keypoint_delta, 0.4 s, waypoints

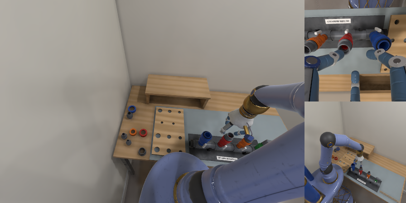R 373 587 289, 0 100 1, -80 -1 61, 50, tips 0 -33 147, 29 16 147, -28 16 147. Base. Camera 842, 0 79 62, 100 0 0

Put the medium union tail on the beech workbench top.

R527530491499499502505501494i499500500m500500500 B500500500
